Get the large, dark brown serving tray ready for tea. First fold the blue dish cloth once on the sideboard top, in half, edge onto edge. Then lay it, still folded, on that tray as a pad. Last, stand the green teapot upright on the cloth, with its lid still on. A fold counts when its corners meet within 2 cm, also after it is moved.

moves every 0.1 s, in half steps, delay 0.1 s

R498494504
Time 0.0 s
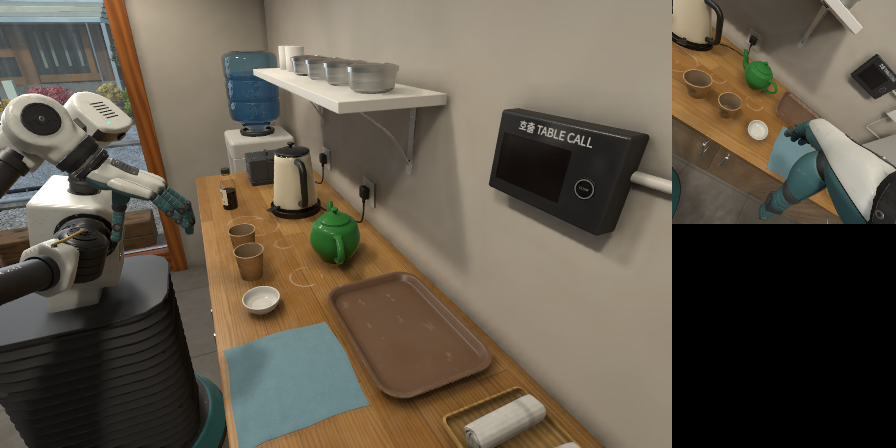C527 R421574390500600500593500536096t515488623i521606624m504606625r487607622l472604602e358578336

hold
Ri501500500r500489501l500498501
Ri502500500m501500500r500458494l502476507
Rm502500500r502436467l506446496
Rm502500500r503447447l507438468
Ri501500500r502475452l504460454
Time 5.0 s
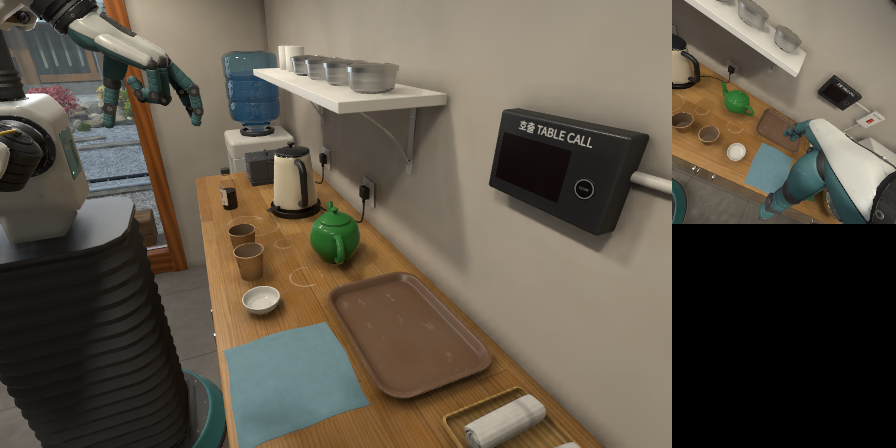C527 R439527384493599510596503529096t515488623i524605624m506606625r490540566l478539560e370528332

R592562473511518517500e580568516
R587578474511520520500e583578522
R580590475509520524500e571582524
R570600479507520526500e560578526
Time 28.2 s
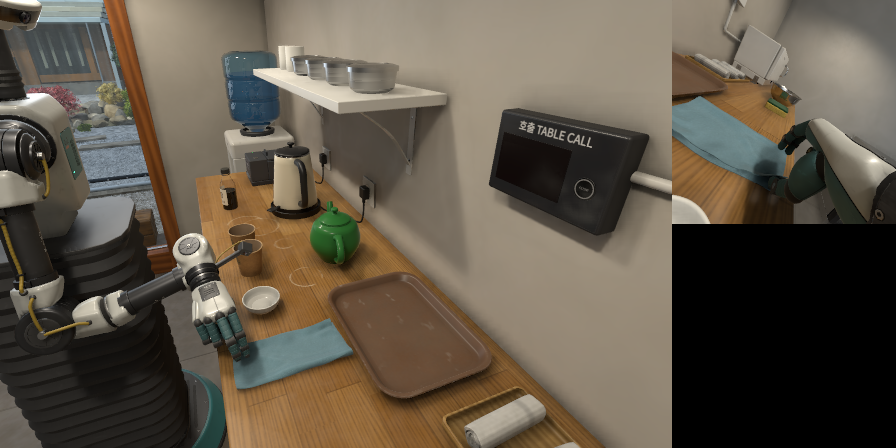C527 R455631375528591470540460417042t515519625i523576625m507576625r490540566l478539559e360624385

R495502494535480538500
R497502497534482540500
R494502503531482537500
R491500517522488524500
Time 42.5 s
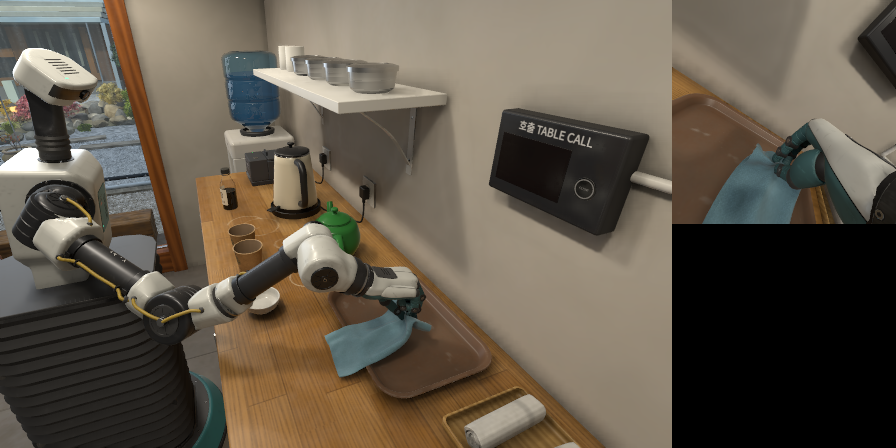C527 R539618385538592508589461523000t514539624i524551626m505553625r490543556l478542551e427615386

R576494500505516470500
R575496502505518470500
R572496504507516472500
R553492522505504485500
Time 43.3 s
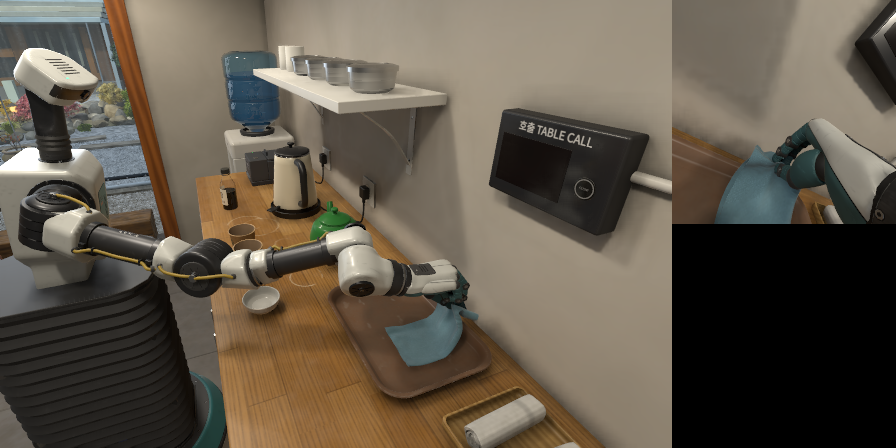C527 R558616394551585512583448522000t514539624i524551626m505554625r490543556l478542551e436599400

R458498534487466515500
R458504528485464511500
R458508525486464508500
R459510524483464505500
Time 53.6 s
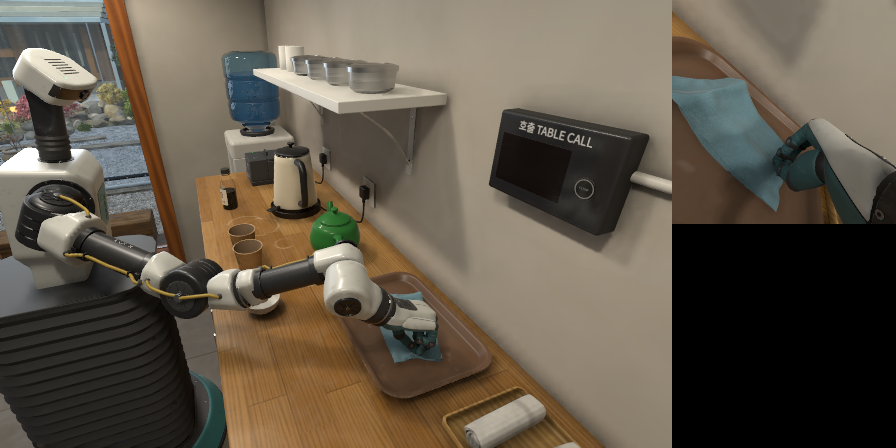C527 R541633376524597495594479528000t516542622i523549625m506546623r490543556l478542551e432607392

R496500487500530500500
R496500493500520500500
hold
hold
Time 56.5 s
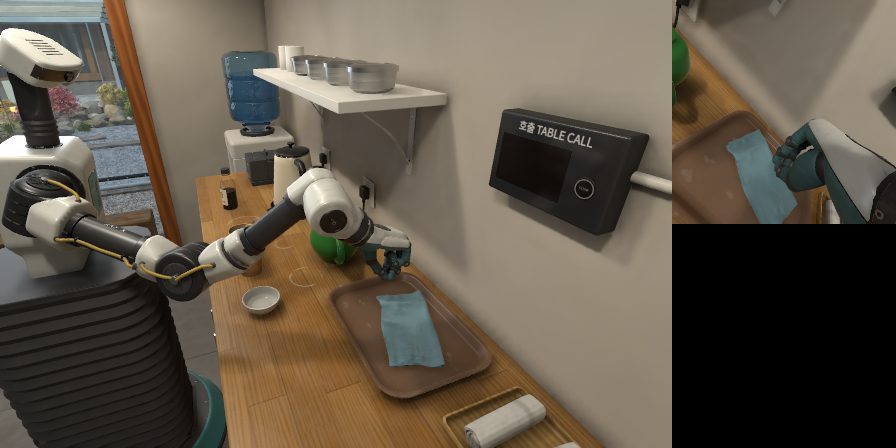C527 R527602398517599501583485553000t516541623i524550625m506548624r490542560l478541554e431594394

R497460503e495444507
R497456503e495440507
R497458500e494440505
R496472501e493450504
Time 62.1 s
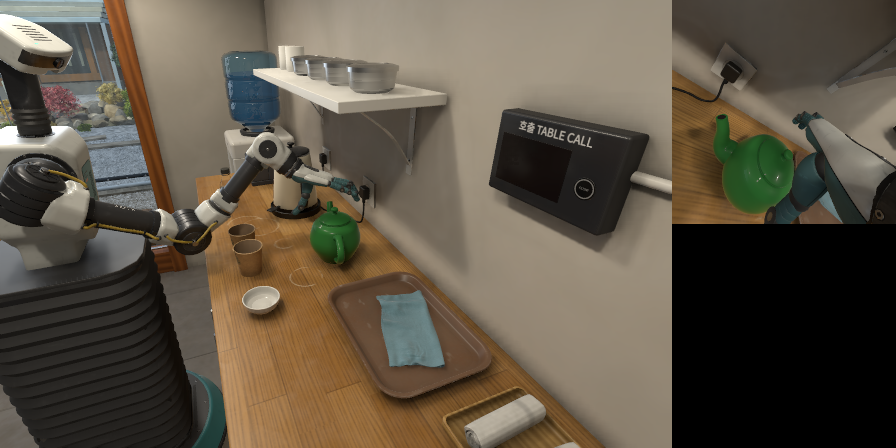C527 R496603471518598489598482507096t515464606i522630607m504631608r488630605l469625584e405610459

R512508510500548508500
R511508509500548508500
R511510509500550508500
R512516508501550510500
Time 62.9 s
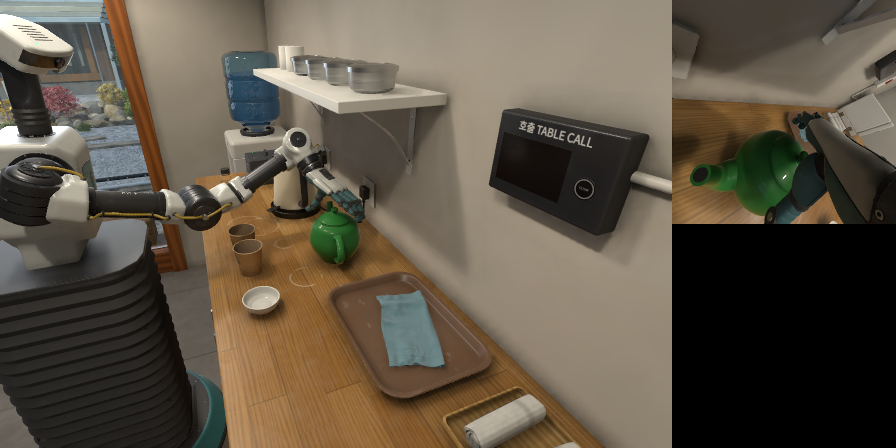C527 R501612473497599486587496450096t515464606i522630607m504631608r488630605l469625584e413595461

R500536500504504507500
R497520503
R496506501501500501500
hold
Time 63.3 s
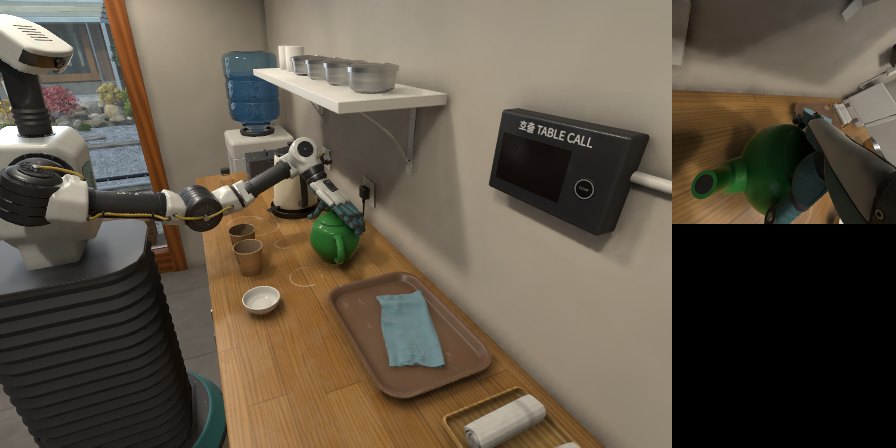C527 R501618473493599488586500448096t515464606i522630607m504631608r488630605l469625584e414595460

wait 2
Rt488508507i501496505m500496506r498496505
Rt489518512m499493506r498490507
Rt490520513i501487508m499489506r498487507
Rt492520509i501487507m499487505r499486507
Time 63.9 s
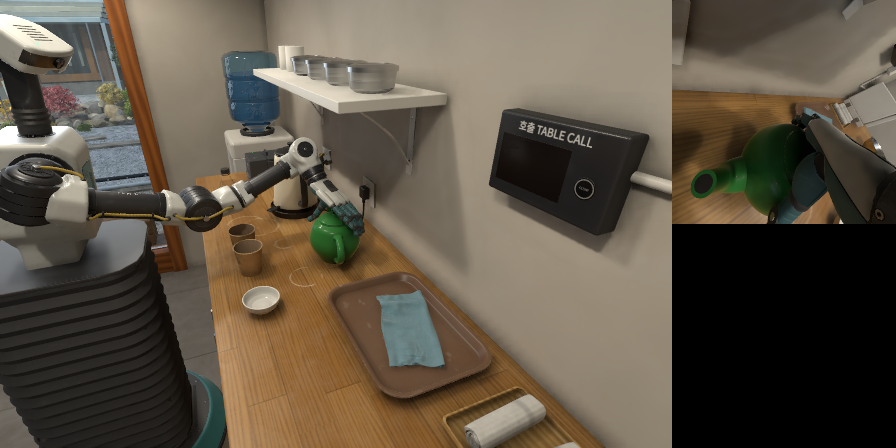C527 R501618472493599488586500449096t506474614i522627611m504626613r486624610l469625584e414595460

Rt491523507i500487507m500486505r499486506
Rt488529505i500486506m500486505r499486505
Rt490533505i500486506m500486504r499486505
Rt495534506i501486506m500486504r500486505
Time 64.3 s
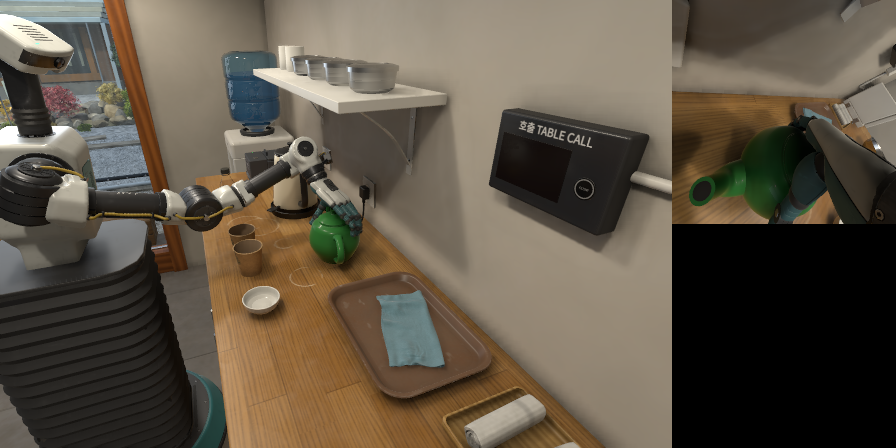C527 R501617473493599488586500449096t497482617i523618616m503621616r485618613l469625584e414595460

Rt499532507i500486505
Rt502531508m499486504
hold
hold
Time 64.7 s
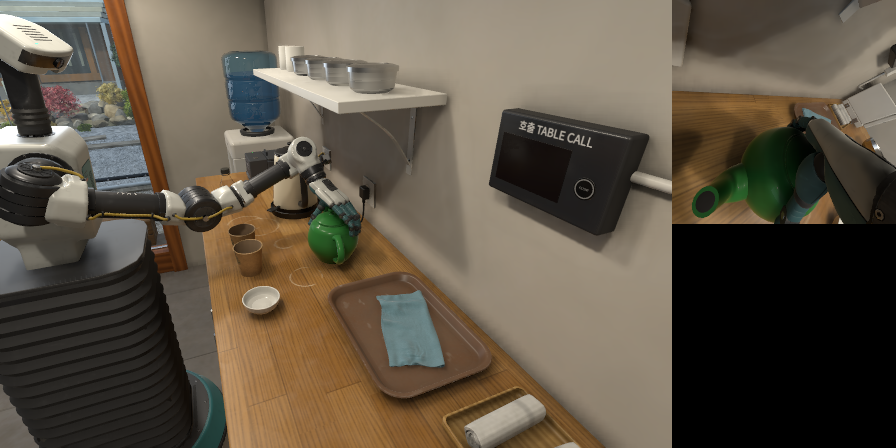C527 R501617473494599487586499449096t494482616i524616617m503620617r484617614l469625584e413596460

hold
R500496500
R500490500
R500482500
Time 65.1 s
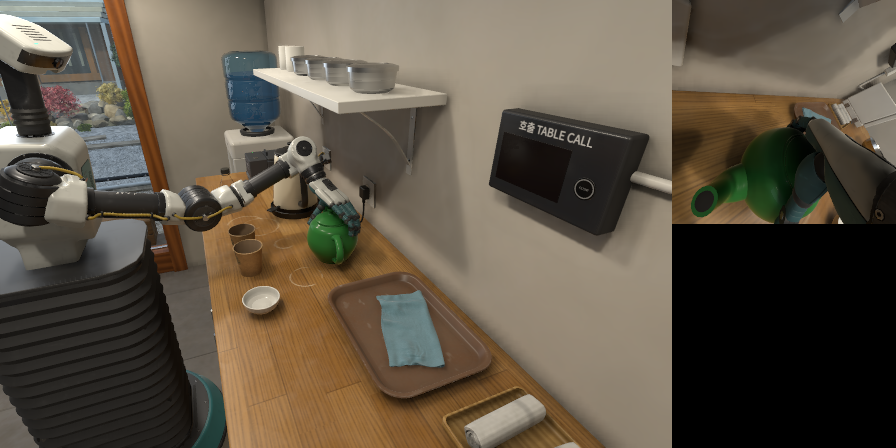C527 R501617473493599488586500449096t494482616i524616617m503620617r484617614l469625584e414595460

R500472500
R497462500
R496460501
R494466503
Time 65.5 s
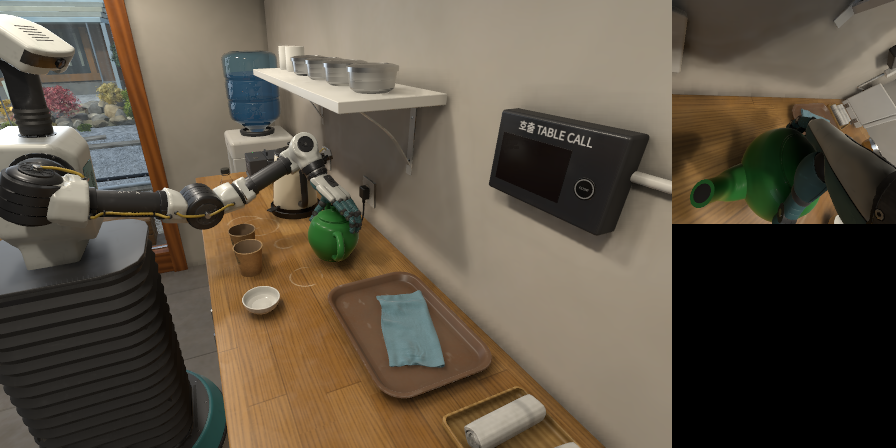C527 R501613472493599488586500449096t496484618i525615617m503620617r483617614l469625584e414593460

hold
hold
R497492500
hold
hold
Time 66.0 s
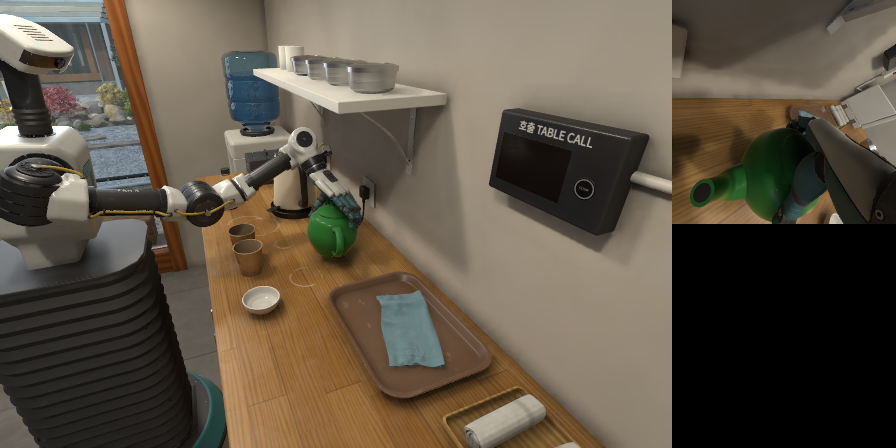C527 R501611472493599488586500449096t497484618i525615617m503620617r483617614l469625584e415592461

hold
R494490500
hold
hold
hold
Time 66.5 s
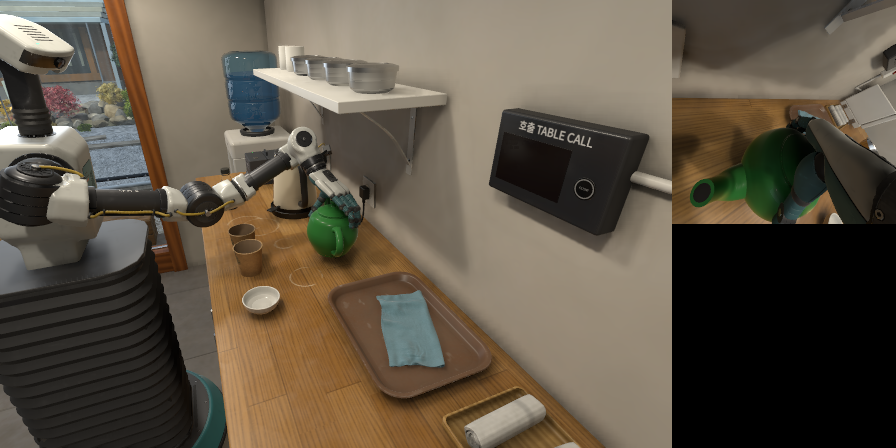C527 R501611472493599488586500449096t497484618i525615617m503620617r483617614l469625584e415592461

R500474489
R505458476499500499500
R513450458499498496500
R518462446
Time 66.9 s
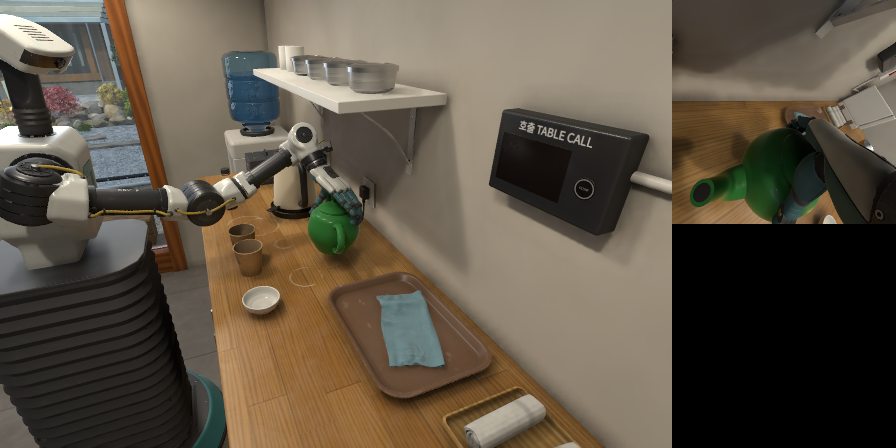C527 R502606468494599488586499449096t497483618i525615617m503620617r483617614l469625584e416591459

R527474432499498499500
R533484426499496499500
R534490422499494499500
R534492422499494499500
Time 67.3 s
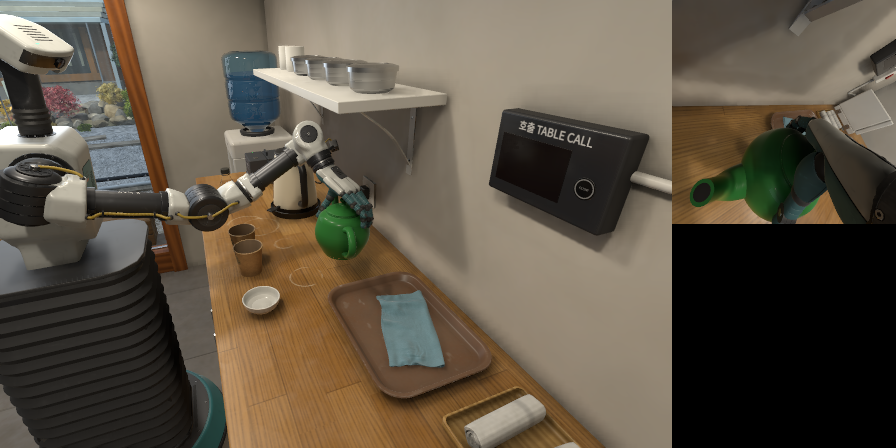C527 R509603453495599487587498451096t497484618i525615617m503620617r483617614l469625584e421592451

R534492422500492500500
R536490424500490500500
R536490424500486500500
R536492424499482499500
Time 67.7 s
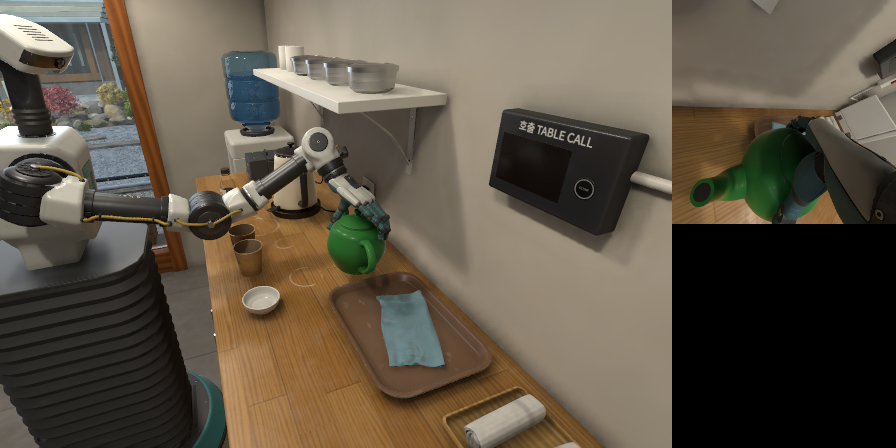C527 R517603438496599487591498458096t497483618i525615617m503620617r483617614l469625584e426591441

R536492424499478499500
R536494424499476499500
R536494424500474500500
R536494424500474500500
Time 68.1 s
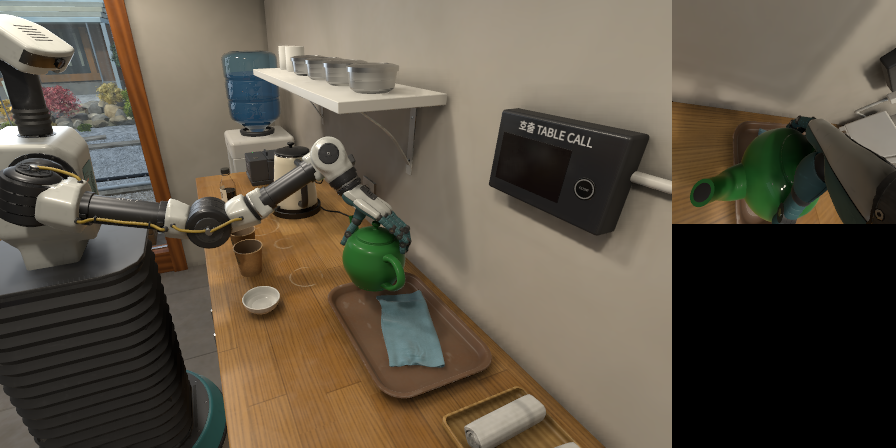C527 R525604422498599486596498473096t497483618i525615617m503620617r483617614l469625584e430590429

R536492424499474499500
R536492424499474499500
R534494425499474499500
R534498428500476500500
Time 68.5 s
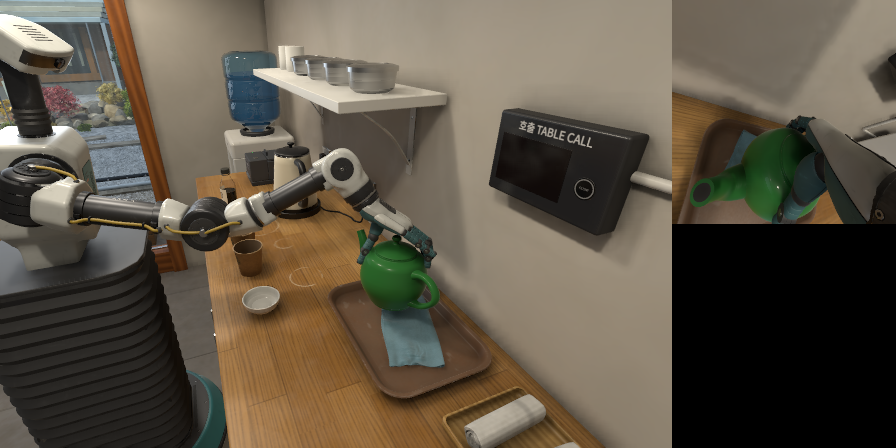C527 R533604406500599486600498491096t497483618i525615617m503620617r483617614l469625584e434583418

R526510443500480497500
R516522461500486497500
R504530483
R499528496
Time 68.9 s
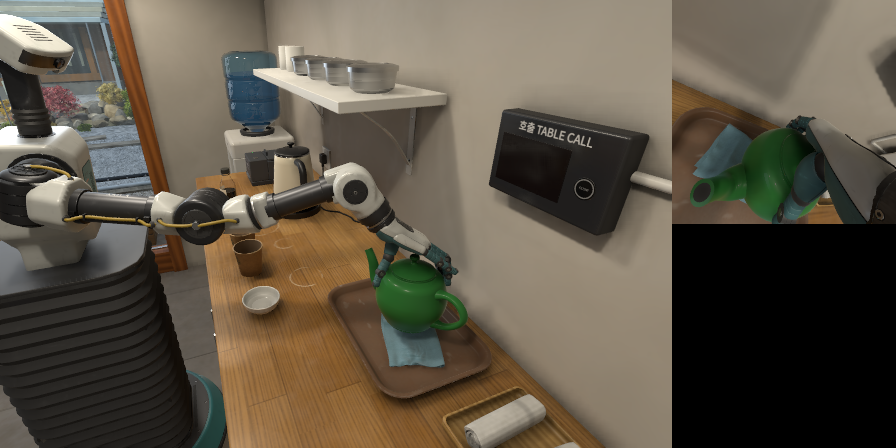C527 R538610397502599486600498502096t497484618i525615617m502620617r483617614l469625584e435577413

R494522503
R493516504
R493506501
R493498501
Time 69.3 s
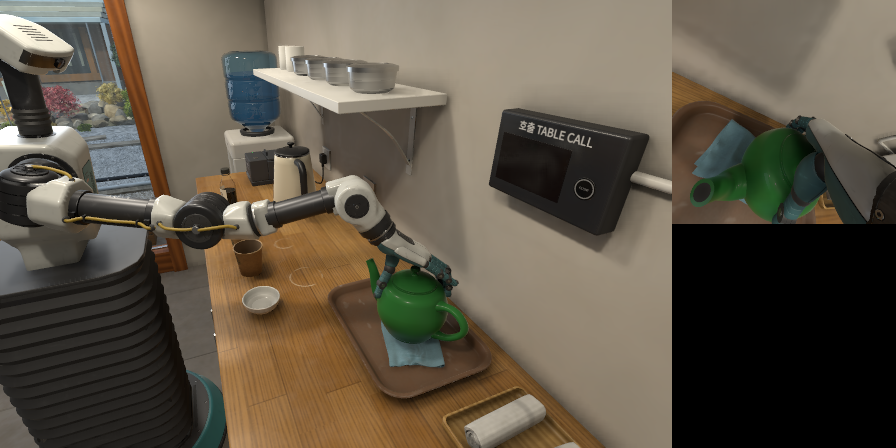C527 R539615397503599486600497502096t497484618i525615617m502620617r483617614l469625584e435580413

hold
hold
R494498503t499523506i498492503m500490503r501491503
R493496501t499507503i499497501m500497501r500497501
R491472502500498494500t500499499i500501499m500501499r500501499l500501499
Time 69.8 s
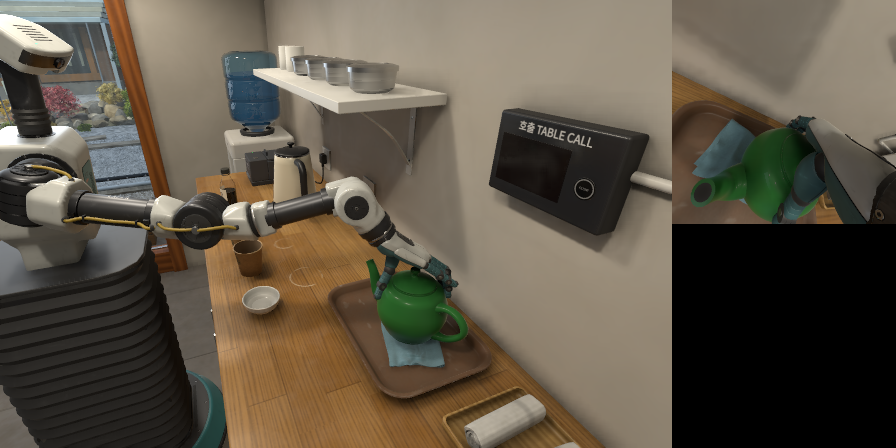C527 R539615397503599486600497502096t496483618i525615617m502620617r483617614l469625584e435580413

R490444501499498487500t500497498i500503497m500503497r500503497
R490426501499500482500t501495497i500506496m500506496r500504497
R487428498502500482500t509485491i498511492m501510492r502510493
R476432492502498485500t513485491i497510493r503509494
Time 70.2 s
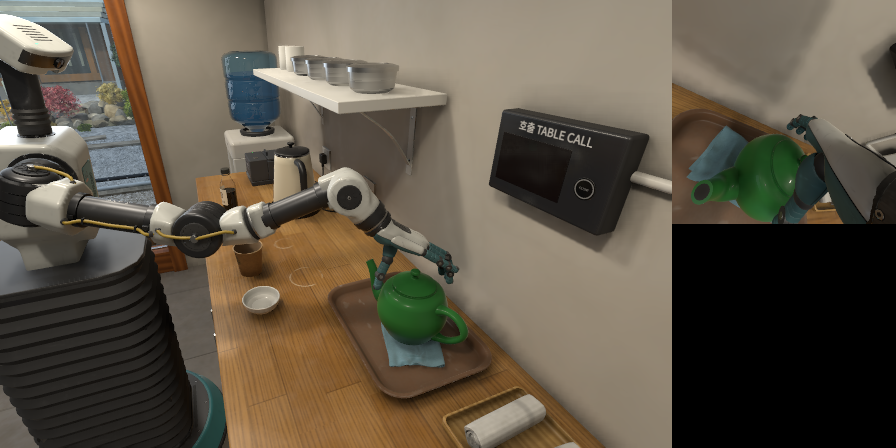C527 R538605397512598486599488502096t497480616i525619614m502624614r483620611l469625583e433586410

R458436481503494489500t514488492i497508494r503509494
R439448469506490495500t510494496r503505497
R425458460507486499500t506497498i499502499m501500500
R415466456507484502500
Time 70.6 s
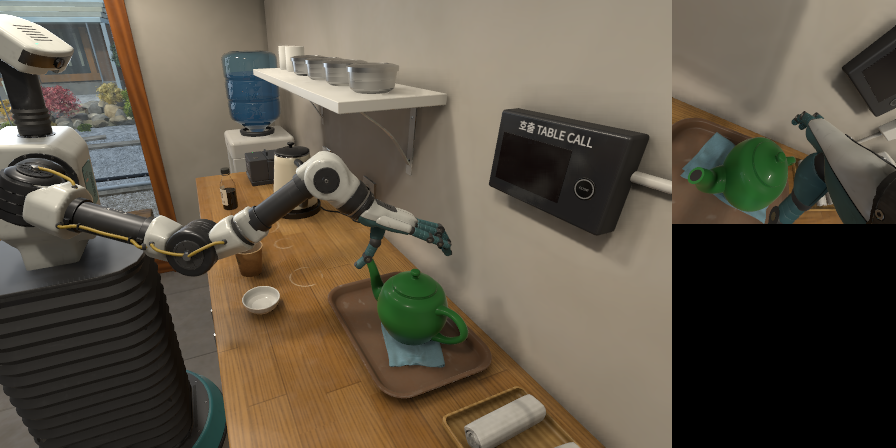C527 R530593393520598490598481506096t512465607i522628607m503630608r487630605l469625583e429595400

R413468455507484505500t502499499i499501500
R415468456507484505500
R422468460507484505500
R446478474
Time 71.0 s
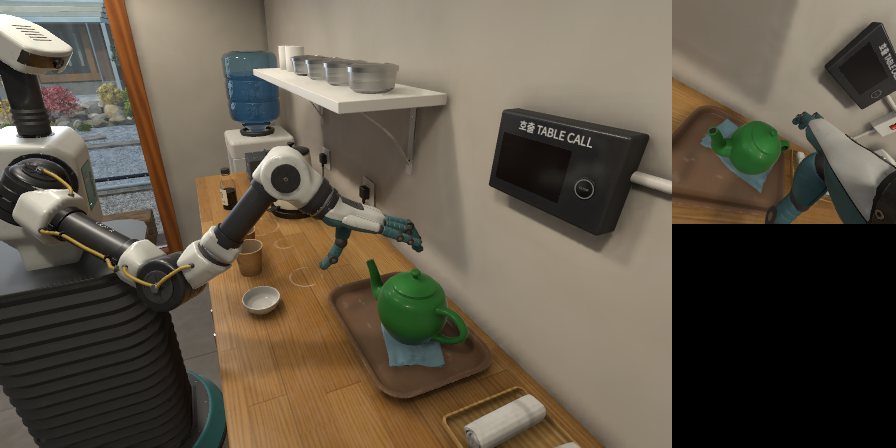C527 R514588384519598496597482516096t515464606i521630607m504630608r487631605l469625583e422599380

hold
hold
hold
hold
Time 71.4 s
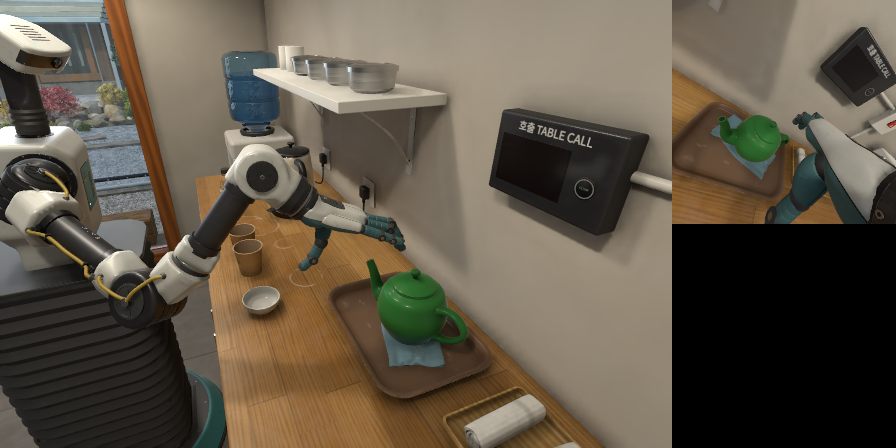C527 R509586382518598498597483519096t515464606i521630607m504630608r487631605l469625583e420598376

hold
hold
hold
R497496500
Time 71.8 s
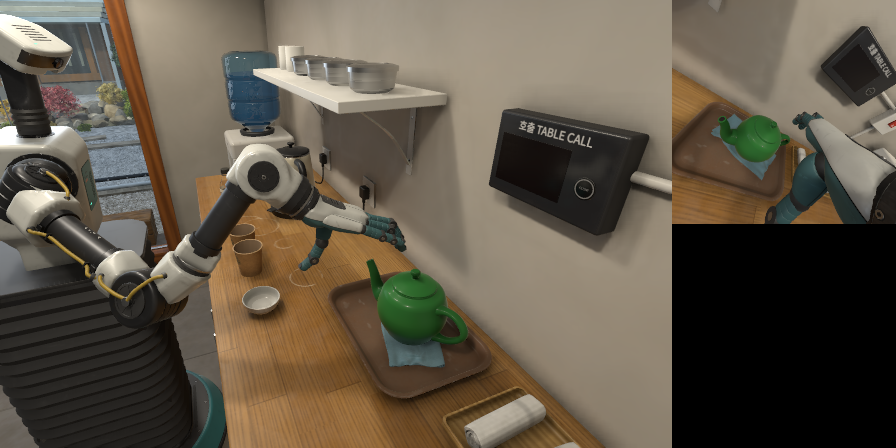C527 R509586382518598498597483519096t515464606i521630607m504630608r487631605l469625583e420598376

hold
hold
R496496501
hold
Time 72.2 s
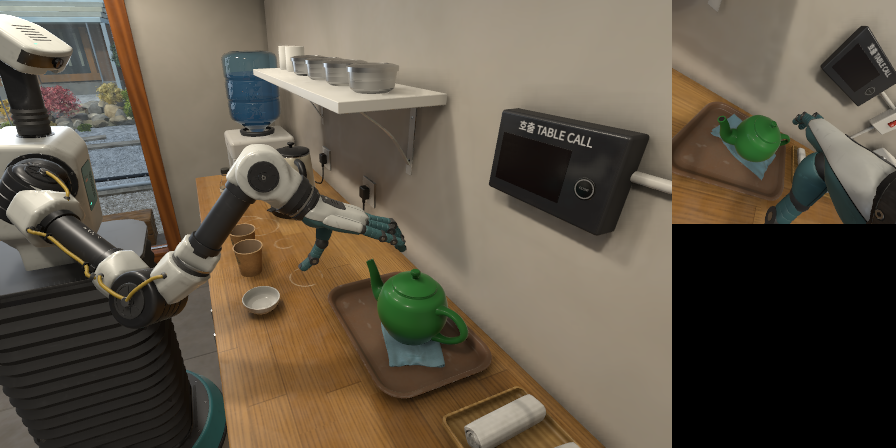C527 R509586382518598498597483519096t515464606i521630607m504630608r487631605l469625583e420598375

hold
hold
hold
hold
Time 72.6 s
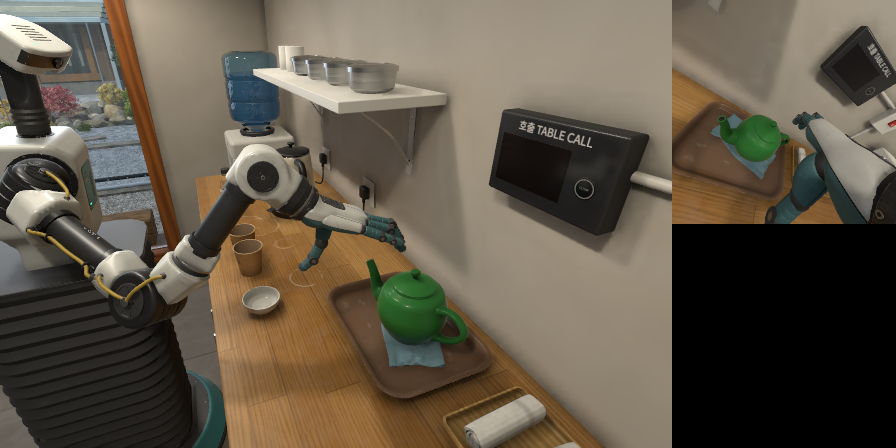C527 R509586382518598498597483519096t515464606i521630607m504630608r487631605l469625583e420598375

done
